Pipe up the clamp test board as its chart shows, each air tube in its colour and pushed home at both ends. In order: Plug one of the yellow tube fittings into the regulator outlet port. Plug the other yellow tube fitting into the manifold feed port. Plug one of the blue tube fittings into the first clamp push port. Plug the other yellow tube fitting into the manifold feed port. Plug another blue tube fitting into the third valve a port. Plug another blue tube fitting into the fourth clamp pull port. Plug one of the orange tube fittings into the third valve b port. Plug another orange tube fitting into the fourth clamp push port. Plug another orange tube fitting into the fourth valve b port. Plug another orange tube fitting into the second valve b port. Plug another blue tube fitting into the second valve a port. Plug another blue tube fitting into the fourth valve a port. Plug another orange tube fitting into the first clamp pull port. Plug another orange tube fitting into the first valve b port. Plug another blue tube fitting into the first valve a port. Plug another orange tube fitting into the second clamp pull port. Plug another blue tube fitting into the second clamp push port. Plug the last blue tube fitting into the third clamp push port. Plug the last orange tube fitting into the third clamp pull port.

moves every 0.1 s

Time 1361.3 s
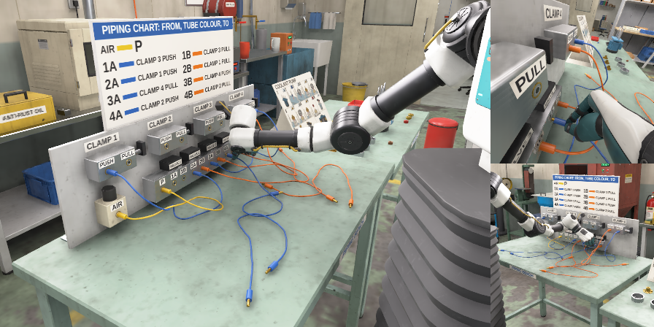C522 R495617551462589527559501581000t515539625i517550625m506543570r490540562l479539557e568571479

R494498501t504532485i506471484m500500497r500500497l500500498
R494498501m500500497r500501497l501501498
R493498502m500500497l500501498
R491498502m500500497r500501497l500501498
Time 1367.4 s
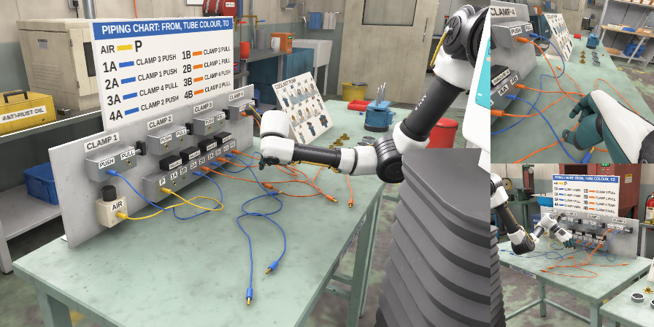C522 R519614521465588530567501575013t515527625i515567625m506544574r490540566l479539560e595588471

R511517483
R508517488500501500500
R505514492
R504512495
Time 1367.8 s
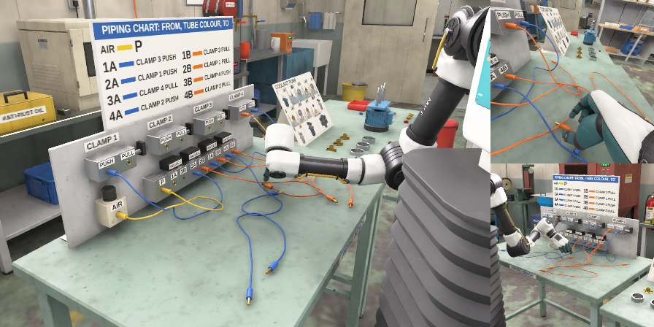C522 R522621517465588531568501574013t515527625i515567625m506544574r490540566l479539560e599590466

R502506498
hold
hold
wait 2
R502504498500499500500
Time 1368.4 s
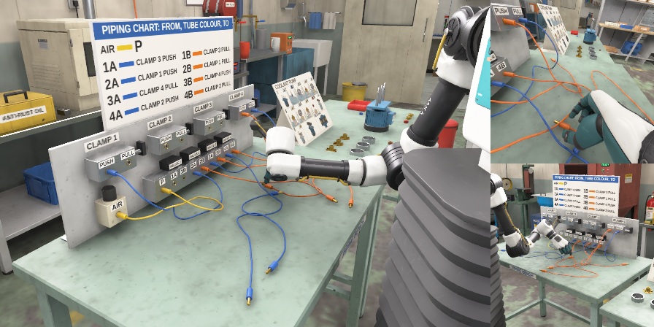C522 R523622517465588531568501574013t515527625i515567625m506544574r490540566l479539560e599590465

R504509497500498500500
R504512497
R502510499
R500508500
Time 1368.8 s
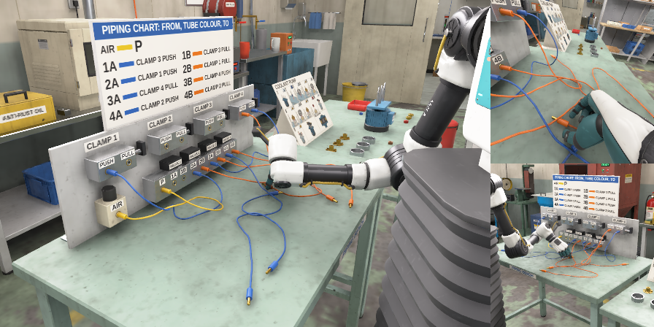C522 R524627516465589530566501575013t515527625i515567625m506544574r490540566l479539560e601591464

R499506500
R498503501
R496501503
R495501505
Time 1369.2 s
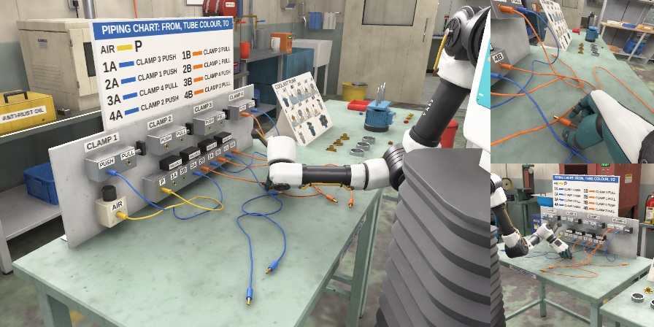C522 R523629517464588530566501575013t515527625i515567625m506544574r490540566l479539560e601591464

R496501505t500499500
R498501503
hold
hold
Rt500505500i500495500
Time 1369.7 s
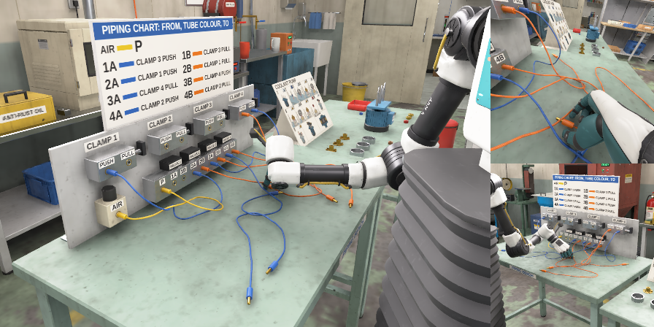C522 R522629518464588530566501575013t515527624i515567625m506544574r490540566l479539560e599591465

hold
Rt500506500i500495500
Rt499505500i500494500
Rt499505500i500494500
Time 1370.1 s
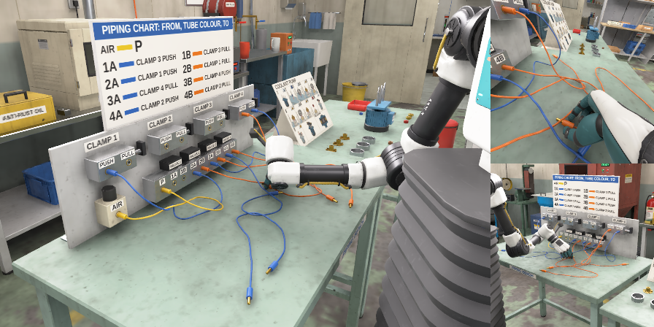C522 R522629519464588530566501575005t516532625i515562626m506544575r490540566l479539560e599590465

Rt499505500i501494500
Rt499506500i501493500
Rt500503499i501496499
Rt500509497i502490497m500500498r500500499l500500499
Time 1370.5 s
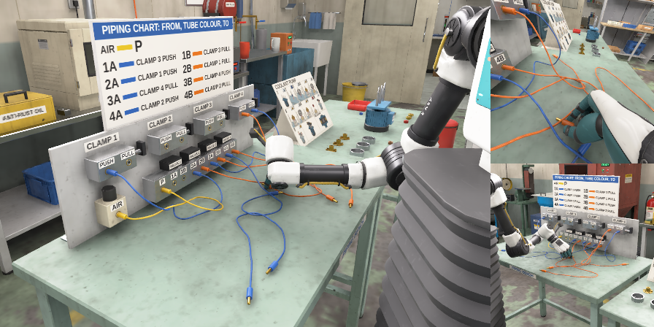C522 R522629518464588530566501575001t516535625i516558627m506544575r490540566l479539560e599591465

Rt500514496i502485495m500500497r500500497l501500497
Rt500516495i502484495m500500497
Rm500500497r500500497l501501497
Rm500500497r500500497l501500497
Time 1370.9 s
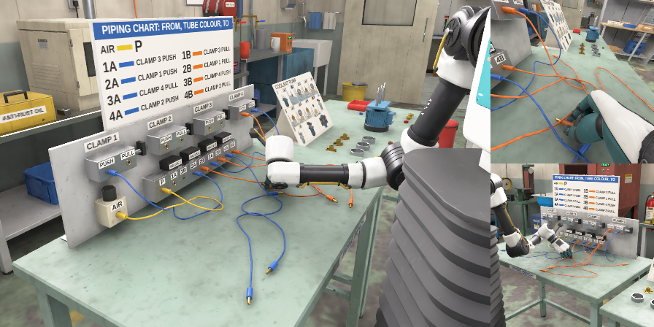C522 R522629519464588530566501575000t516535625i516556626m506544571r490540563l479539557e599591465

Rm500500497r500500497
Rm500500497r500500497l500500498
hold
Rm500500497r500501497l500500498
hold
R500500499m500500497l500501498
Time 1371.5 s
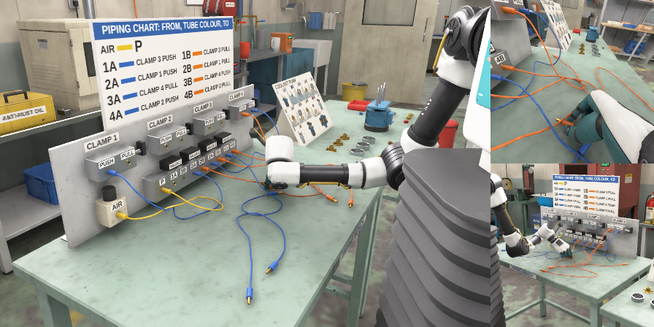C522 R522629519464588530566501575000t516536625i516556627m506544566r491541558l479539553e599591465

R500499499m500500497r499501498
R501498498
R503498497
R504499496500499500500t500514496i502487495m500501499r500501499l500501499
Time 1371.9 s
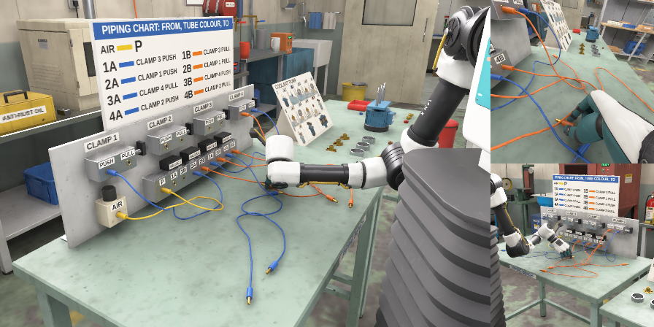C522 R522628518465588530566501575000t515536625i516556626m507544563r490541557l479540552e600591465

R506498495500498500500t500510497i501490497m500501500r500502499
R507498494500496500500t500509497i501492497m500500502r500501501l500501501
R508498494500493500500r500500502
R507499496501492500500m500500503l501499502
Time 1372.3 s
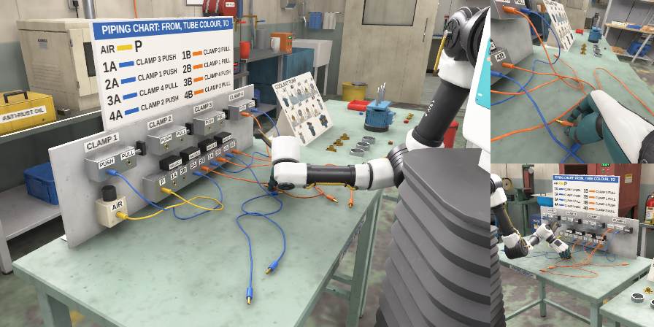C522 R525628516463589528562501579000t514535625i516557626m507544564r490542557l478541552e605591465

R505498497501494500500t501509498m500500502r500499502
R502498497500496500500
R501498498
hold
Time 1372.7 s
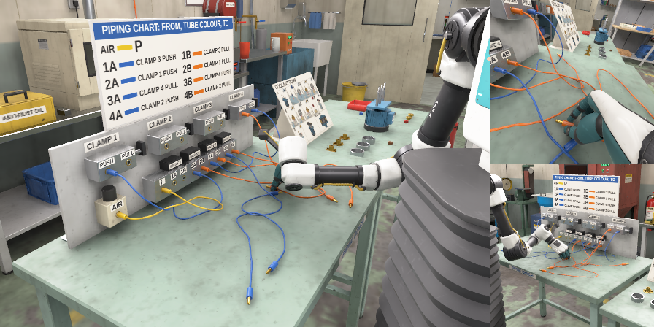C522 R526628515461589526557501582000t514535625i516556626m507544566r490541559l479540553e608592466

hold
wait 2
R499499500
hold
hold
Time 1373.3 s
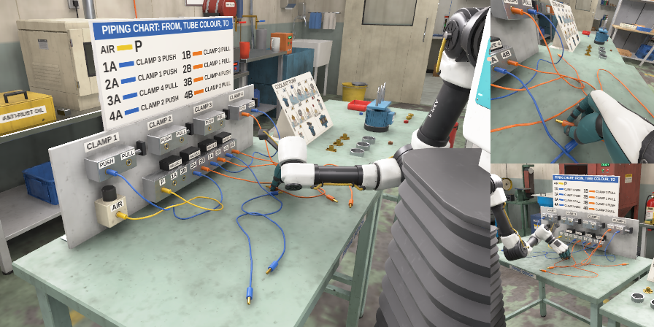C522 R526628516461589526557501582000t514535625i516556626m507544566r490541559l479540553e608591466

hold
R501498499
R501497499
R500495499
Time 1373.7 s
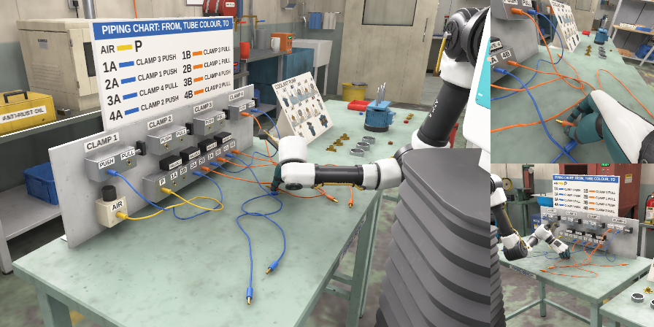C522 R526628516461588526557501582000t514535625i516556626m507544566r490541559l479540553e608591466

R500495499
R500494499
R500494500
R500493500
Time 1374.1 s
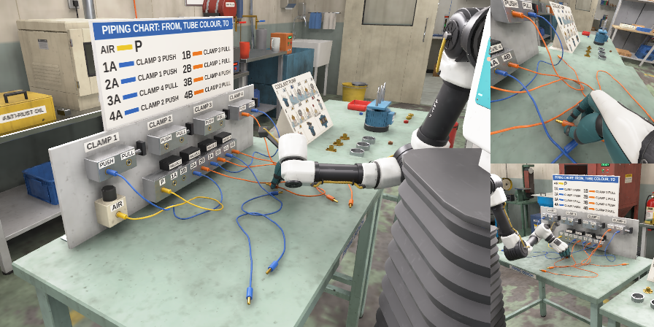C522 R526626516461589526557501582000t514535625i516556626m507544566r490541559l479540553e608591466

R500493499
R500494497500497500500
R500495495500494500500
R500496493500490500500
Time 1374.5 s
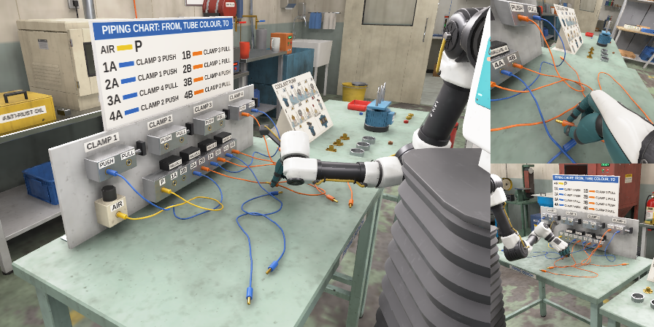C522 R526624514460589523552501585000t514535625i516556626m507544566r490541559l479540553e609591467

R499495492501488500500
R500496492501487500500
R500497491500486501500
R500499491500486501500
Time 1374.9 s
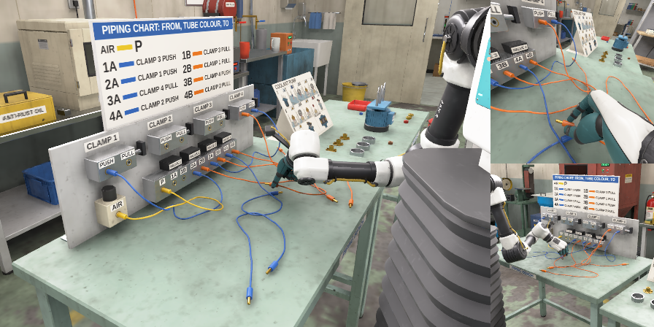C522 R525623511456588516535501594000t514535625i516556626m507544566r490541559l479540553e616591467

R500500491500487500500
R499500492500488500500
R499499493500489500500
R500500494500492500500
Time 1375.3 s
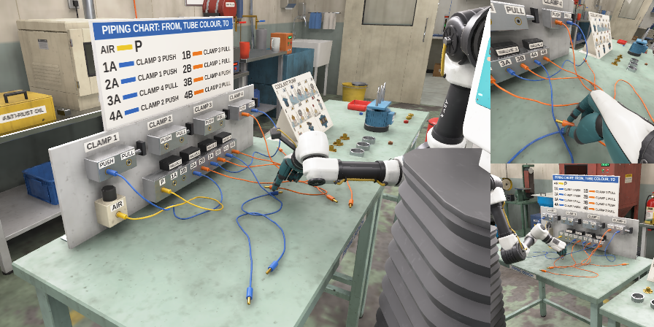C522 R525624508454588508519501598000t514535625i516556626m507544566r490541559l479540553e621590469

R499500496500494500500
hold
hold
R500498499
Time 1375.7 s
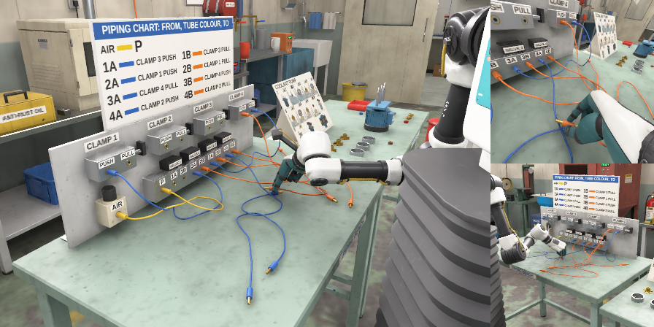C522 R525624507454588507515501599000t514535625i516556626m507544566r490541559l479540553e623590469

hold
hold
R500500498t502510497i501492498l500500501
R500501497
R500501498
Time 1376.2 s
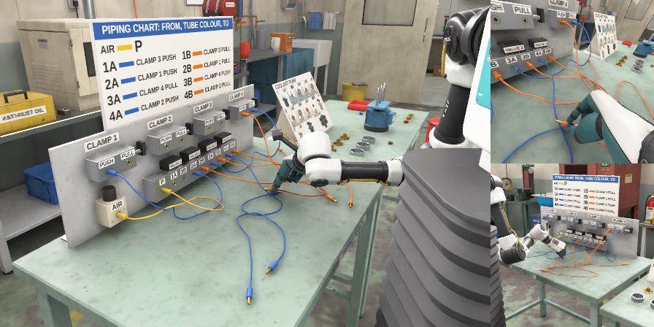C522 R525624507453588507515501599000t516540624i516554626m507544566r490542559l479540554e623590469

R500501499i501493498
R500502499t499506498i501493497l500501499
R500502499m500500499r500501499
Ri501494498
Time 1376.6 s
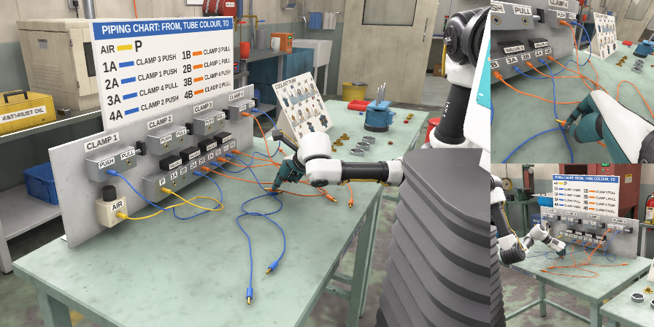C522 R525624507453588507515500599000t516541624i517552625m507544566r490542559l478541553e623590469

Rt499506498i501493498
Rt499508498i501491497r500500499
Rt500509497i502490496m500500499l500500499
Rt500510497i502490496r500500498
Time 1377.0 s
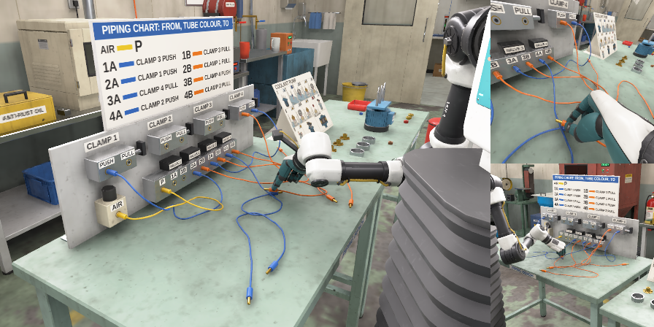C522 R525624507453588507515500599000t517541624i517552625m507544565r490542558l478541553e623590469

Rt500508497i502491496r500500499
Rt499501499i500498499m500500504r500499502l501499502
Rt498494500i499506500m500499507r500499504l501499503
Rt498492500i498508500m500499508r500498508l501498506
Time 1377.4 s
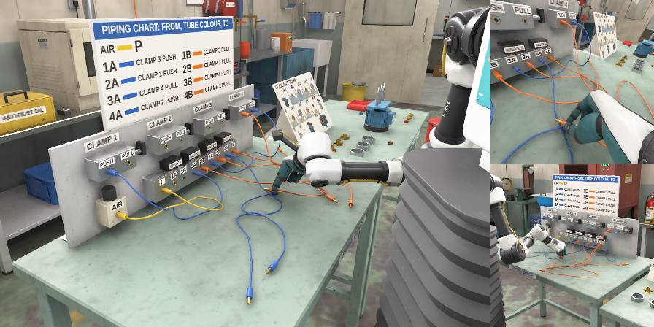C522 R525625507453588507515500599000t517540624i517553625m507544568r490541559l479540554e623590469

Rt498492501i499509501m500500506l500499505
Rt498493501i499507500m500500502
Ri500502500m500500501r500500502l500500502
Rt500499500
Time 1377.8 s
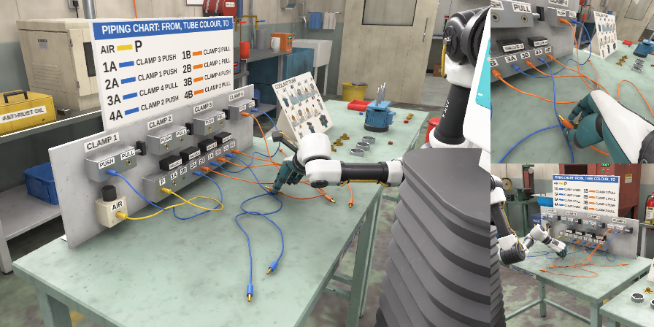C522 R525625507454588507515501599006t515531625i516561625m507543574r490540566l479539559e623590468

R500499499t500501500
hold
R500500499t500502500
R500501499
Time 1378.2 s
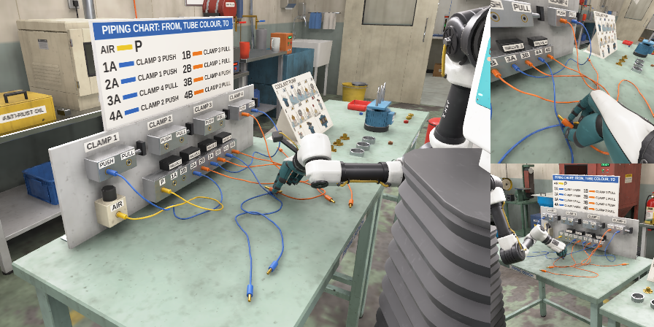C522 R525626507454588507515501599005t515532625i516561625m507543574r490540566l479539560e623590468

R500501498
R499501498
R499501499
R499501500
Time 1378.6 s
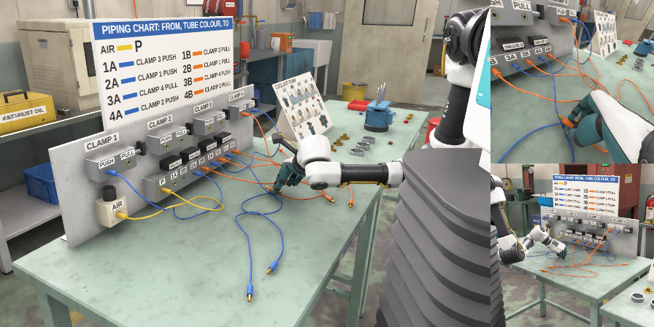C522 R525626507454588507515501599004t515533625i516561625m507543574r490540566l479539560e623591468

Ri500499500
hold
R500500499
hold
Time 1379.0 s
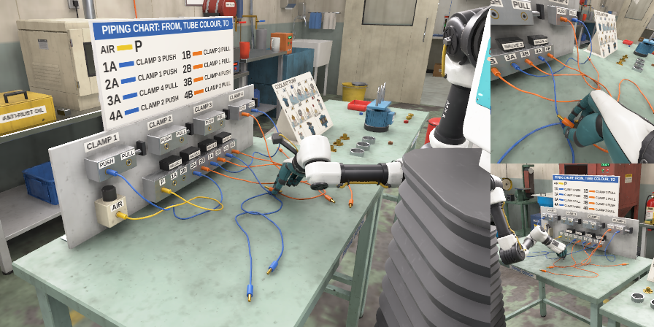C522 R525627507454588507515501599004t515533625i516561626m507543574r490540566l479539560e623590468

Ri499498500
hold
R500499498500503500500
R499499498500506500500
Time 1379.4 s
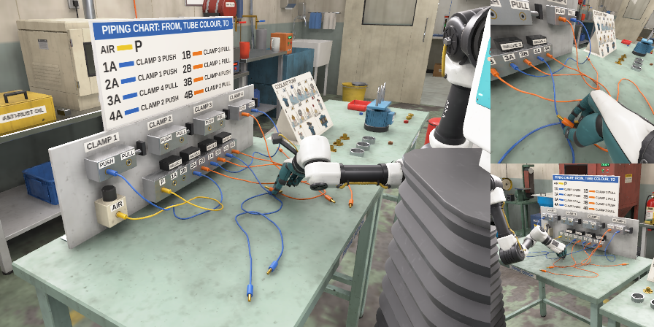C522 R525627507454588507517501599004t515533625i515561626m507543574r490540566l479539560e623591467

R498499497500508500500
R499499497500508500500
R499499498500506500500
Ri500499499
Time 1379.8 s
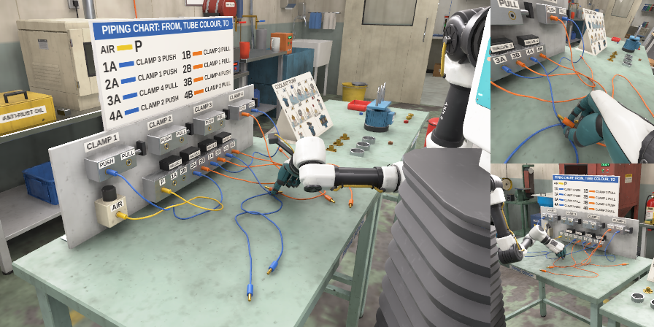C522 R525627506455588512527501596004t515533625i515560626m507543574r490540566l479539560e619592464

hold
hold
hold
hold
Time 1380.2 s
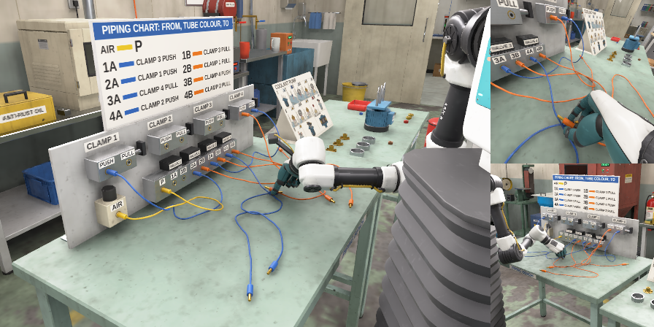C522 R525627506455588512527501596004t515533625i516560625m507543574r490540566l479539560e619592464

hold
Rt500502500i499501500
Rt500506500
hold
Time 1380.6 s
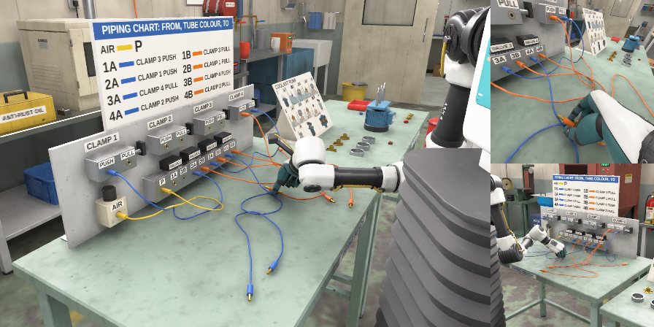C522 R525627506455588512527501596002t515535625i515561625m507543574r490540566l479539560e619592464

Rt500502499
Rt501506498i501494499m500500499r500500499l500500499
Rt501510496i502490497m500500497r500500497l500500497
Rt501511497i502489497l501500497
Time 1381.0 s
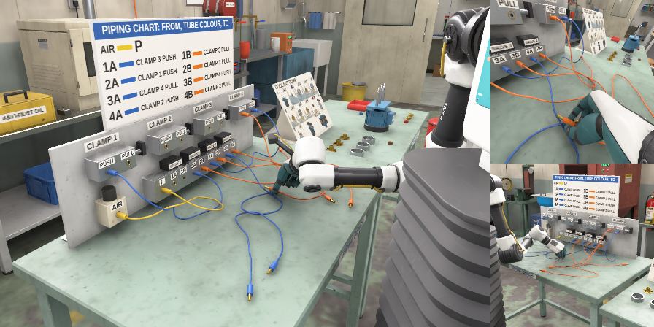C522 R525627506455588512527501596000t515537624i516560625m507544572r490540564l479539558e619592464

Rm500500497r500500497
Rt501508498i501492498m500500497r500500497l501501497
Rt500505499i500495499m500500497r500500497
Rm500500497r500500497
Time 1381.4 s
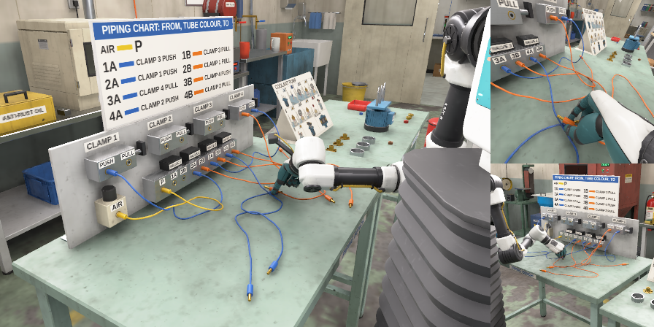C522 R525627506455588512527501596000t515537624i516560626m507544569r490540561l479540555e619592464

Rm500500497r500501498l499501499
Rt501505498
hold
hold
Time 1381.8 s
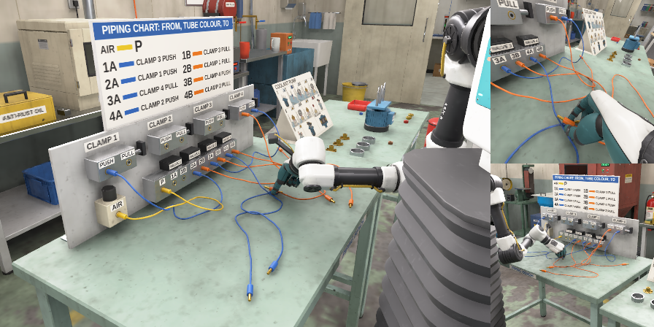C522 R525627506455588512527501596000t515537624i516560626m507544566r490541559l478541554e619592464

R500498499
R500497499
R500496499
R500495499
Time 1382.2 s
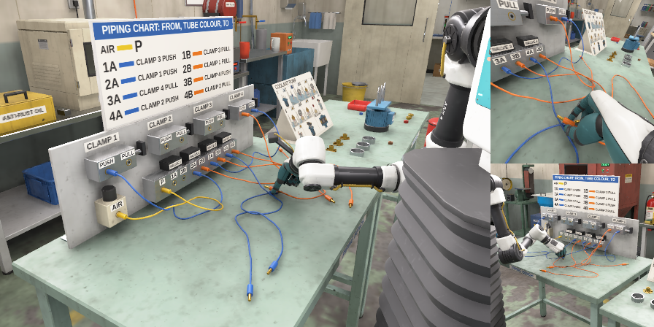C522 R525626506455588512527501596000t515536624i516560626m507544566r490541559l478541554e619592464

R500494499
R500492500
R500490500
R500489499
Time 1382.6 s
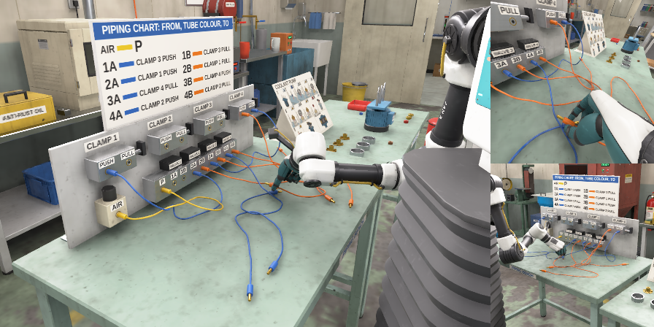C522 R525624507455588512527501596000t515536624i516560626m507544566r490541559l478541554e619592465

R500488499
R499487499
R499490499
hold
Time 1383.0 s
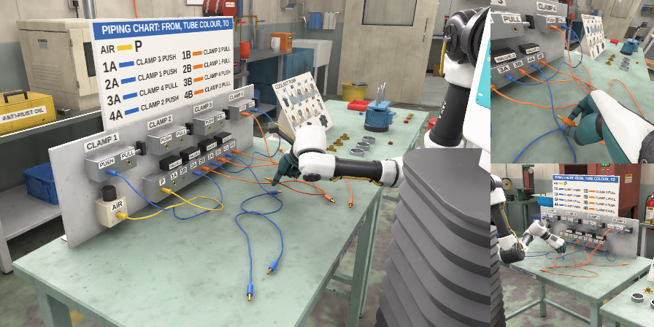C522 R525619506455588512527501596000t515536624i516560626m507544566r490541559l478541554e618592466

hold
hold
R500499499
B503506501
B508516501
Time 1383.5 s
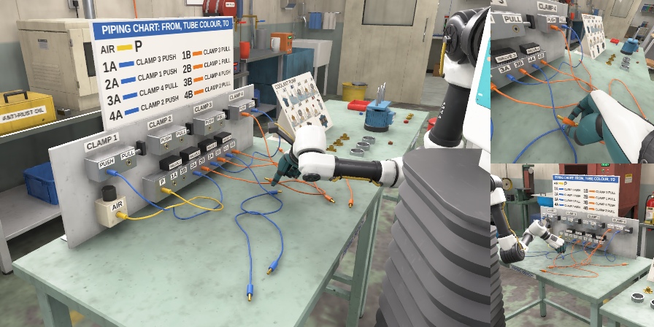C522 R524620505454588512527501596000t515536624i516560626m507544566r490541559l478541554e617592465

B514527501
B519536501
B524545501
B527551501
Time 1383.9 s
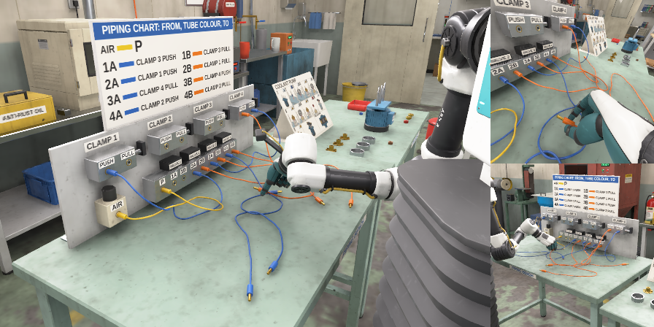C522 R514619487454588512527501596000t515536624i516560626m507544566r490541559l478541554e609592449

B528554501
B529556502
B528556502
B527553501
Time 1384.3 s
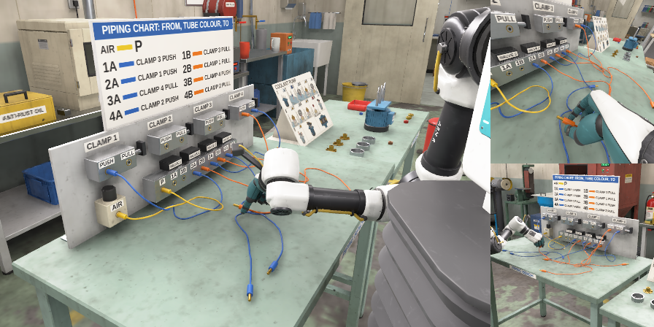C522 R501619462455588512526501596000t515537624i516560626m507544566r490541559l478541554e596592425

B525548501
B522543501
B518534501
B513523501
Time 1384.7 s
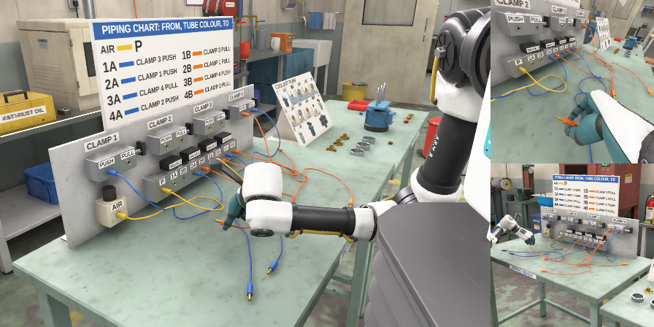C522 R491619445455588512526500597000t514537624i516560626m507544566r490541559l478541554e586591407

B507513500
hold
hold
hold
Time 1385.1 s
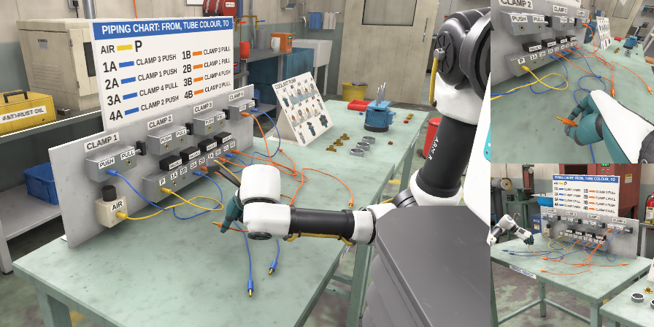C522 R491619443455588512526501597000t514537624i516560626m507544566r490541559l478541554e584591404

hold
hold
hold
hold
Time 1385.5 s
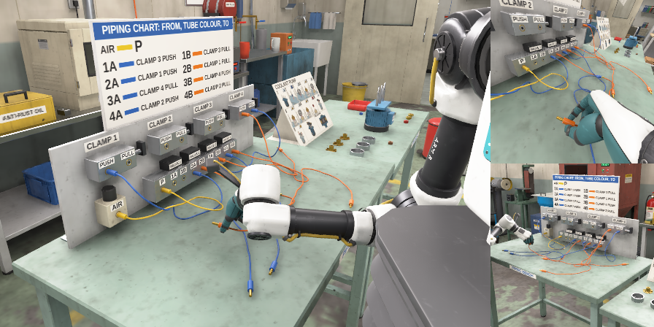C522 R490619443454588512526501597000t514537624i516560626m507544566r490541559l478541554e584592404

hold
hold
hold
hold
